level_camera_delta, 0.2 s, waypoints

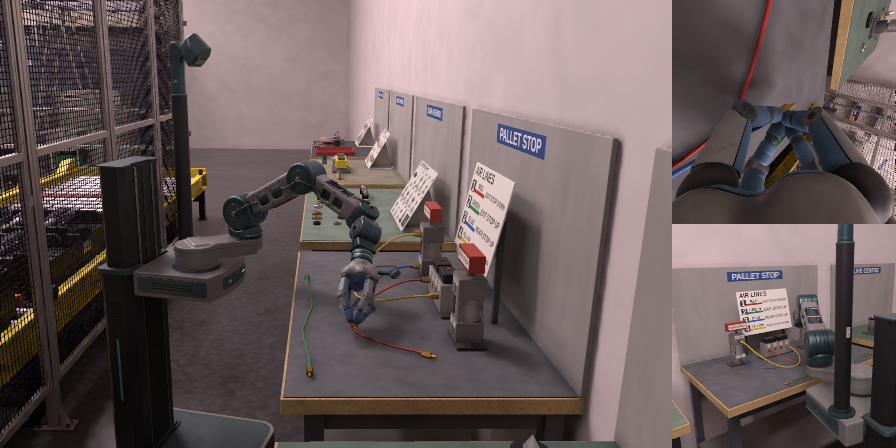R 55 603 1437, -13 66 -74, -77 -53 -34, 8, tips 0 -15 157, 7 0 157, 0 11 158, -9 0 158. Base. Camera 670, 0 24 97, 100 -1 0

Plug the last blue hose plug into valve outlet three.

R514478522502481502492t500515492i477500485m500475484r525500484 B500500500
